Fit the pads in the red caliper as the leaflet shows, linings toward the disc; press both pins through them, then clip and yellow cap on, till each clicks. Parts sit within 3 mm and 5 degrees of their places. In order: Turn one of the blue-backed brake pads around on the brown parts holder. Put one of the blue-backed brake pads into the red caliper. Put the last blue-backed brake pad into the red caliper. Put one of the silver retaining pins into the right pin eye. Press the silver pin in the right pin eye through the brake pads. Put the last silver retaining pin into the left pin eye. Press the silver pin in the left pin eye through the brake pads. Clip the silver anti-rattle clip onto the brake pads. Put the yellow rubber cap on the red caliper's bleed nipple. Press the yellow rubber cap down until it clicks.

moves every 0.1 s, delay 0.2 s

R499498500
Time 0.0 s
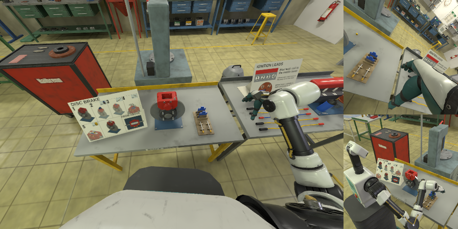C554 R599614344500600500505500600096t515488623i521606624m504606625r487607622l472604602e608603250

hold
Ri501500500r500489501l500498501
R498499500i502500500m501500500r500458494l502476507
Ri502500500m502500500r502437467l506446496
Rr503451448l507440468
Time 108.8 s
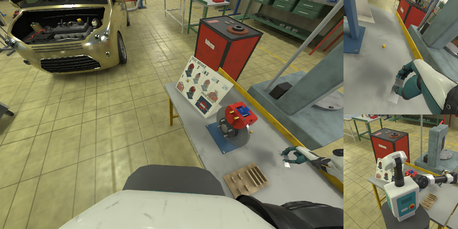C554 R665670298480598505521499598019t514526624i523560625m506560625r490543556l478541551e624574227

hold
R496494503500499500500
R493489507500498500500
R488482514500495501500
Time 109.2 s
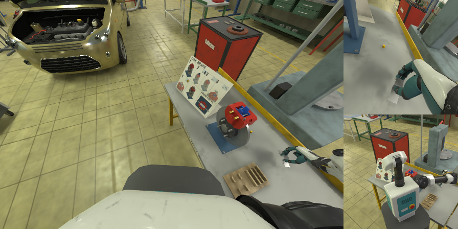C554 R664669298480598505520499598019t514526624i523560625m506560625r490543556l478541551e624574227

R483475522500491501500
R477465531501487502500
R473458537500485502500
R471453538500484502500
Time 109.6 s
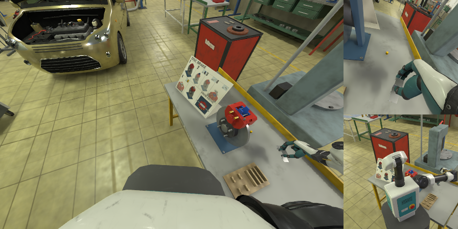C554 R657658309477597502506499600019t514526624i523560625m506560625r490543556l478541551e626568230

R471451537499484501500
R470448535498486500500
R469447532498488499500
R468445530498490498500
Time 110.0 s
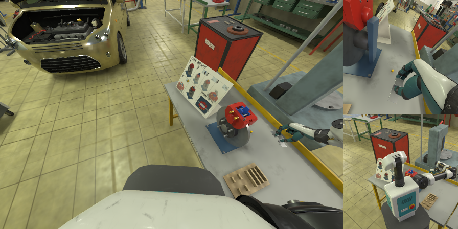C554 R647641322476597496487501599019t514526624i523560625m506560625r490543556l478541551e627565235

R467445527499492497500
R464447524499494497500
R460449521500496497500
R455452518501498498500
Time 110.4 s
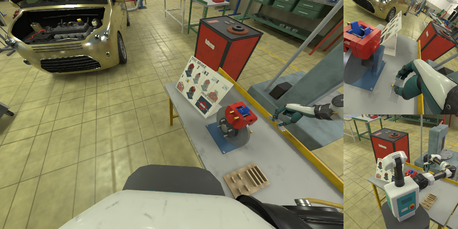C554 R634620333481598491475504597019t514526624i523560625m506560625r490543556l478541551e627564238

R450455515502499499500
R445463510502499501500
R441471506502498503500
R441481501502497504500
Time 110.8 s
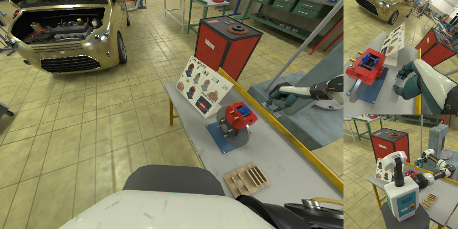C554 R615602339483598492473503596019t514526624i523560625m506560625r490543556l478541551e627565241

R446491497502497505500
R457501496501498505500
R471508496500498504500
R484509498500499503500
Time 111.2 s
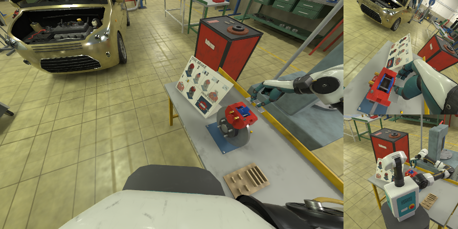C554 R593598339478597494469499595019t514526624i523560625m506560625r490543556l478541551e626569242

R493505500
R498501500
hold
hold
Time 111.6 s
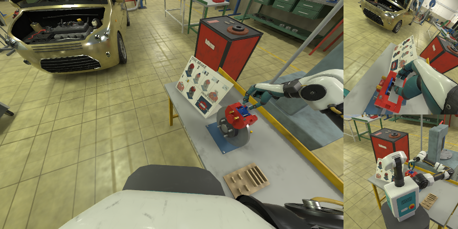C554 R589601338476597494469498595019t514526624i523560625m506560625r490543556l478541551e626571241

hold
hold
hold
Rt503519495
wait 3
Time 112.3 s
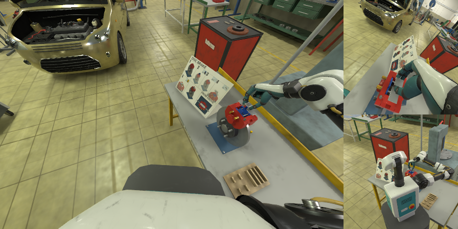C554 R589601338475597494469498595019t514526624i523560625m506560625r490543556l478541551e626570241

hold
R499500501
hold
hold
hold
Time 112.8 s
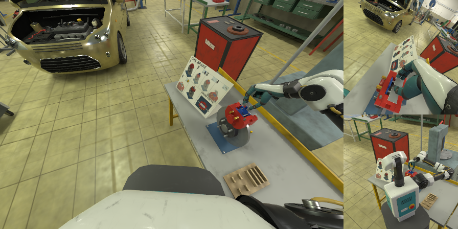C554 R589601338476597494469498595019t514526624i523560625m506560625r490543556l478541551e626571241

R498502501
R498507501500499501500
R498511501
R498512500
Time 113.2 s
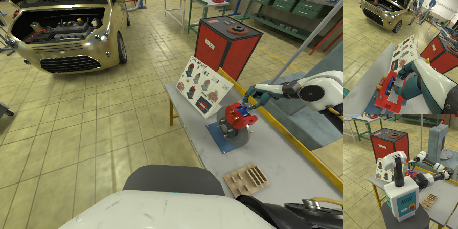C554 R589603338475597494468498595019t514526624i523560625m506560625r490543556l478541551e625573242

R498510500501500500500
R498508500
R498507500
R498506501
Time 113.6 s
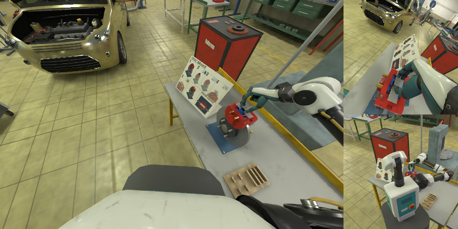C554 R589607338475597494468497595019t514526624i523560625m506560625r490543556l478541551e625575241

R499505501
R499506500
R499507500
hold
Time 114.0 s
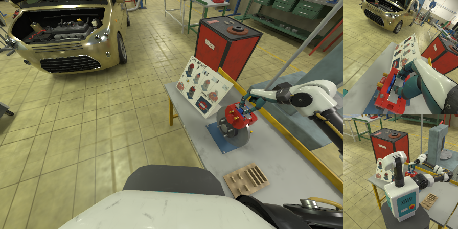C554 R589609339475597495468496595019t515526625i523559625m506559625r490543556l478541551e624577241

R499507501t501520494i499491497
hold
hold
hold
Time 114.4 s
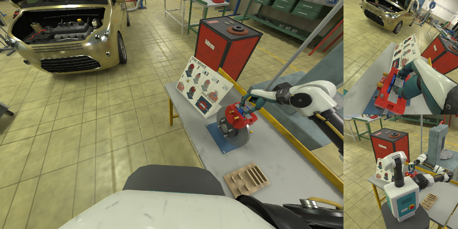C554 R590609339475597495468496595019t515525624i524559625m506559624r490543556l478541551e624577241

R499505501
R499503501
R499500501
R498498500
R498497501
R498497501
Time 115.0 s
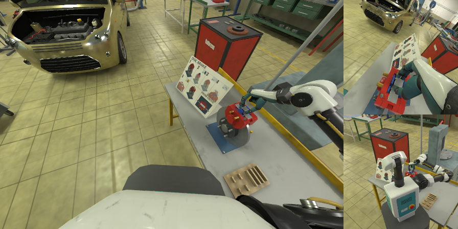C554 R589609338475597494468497595019t515525624i524559625m506559625r490543556l478541551e624576241

Rt502521495i498490497m500492497
hold
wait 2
Rt502516496i499493497m499494497
Rt501505499i500498499m500498499
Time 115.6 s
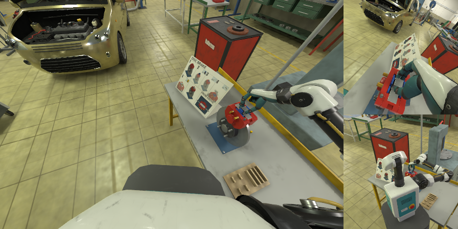C554 R589609338475597494468497595020t515525625i524559625m506560625r490543556l478541551e624577241

Rt500499500i500501500m500501500
Rt500497500i500503500m500503500
R499498500t500496500i500505500m500505500
R499498500t501492499i500513500m500512500r500500503l500500503
Rt501495499r500499503l500499503
Rt500501500r500498507l501498506
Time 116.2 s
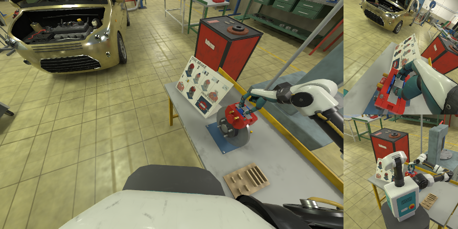C554 R589608338475597494468497595032t515519625i524566626m506566625r490543556l478541551e624576241

R499498500t500504500i500502500r500499503l500499503
R499491500r500500502l500500502
R499482500r500500502l500500502
R505474502500500499500
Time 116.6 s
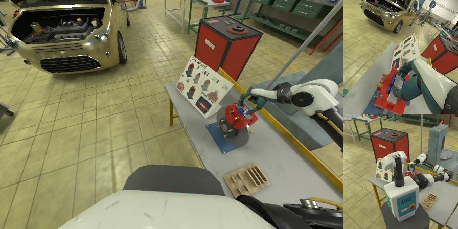C554 R589607338474597494468497595038t515520624i524573626m506573625r490541562l478540556e624575241

R513473504500500498500r500500502
R530486507500499497500r500500502l501500501
R544503509500499497500l501500501
R548524509500498498500
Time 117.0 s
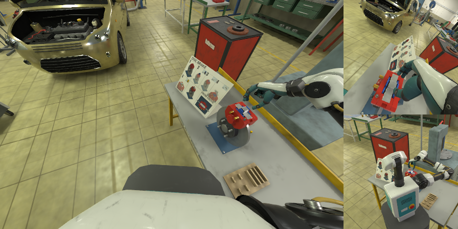C554 R596599340477597495467498594037t515521624i524573626m506573625r490541564l478540558e626571243

R544540507500497498500r500499501l500500501
R537551505501496499500
R531554504501497498500
R527557502502499497500
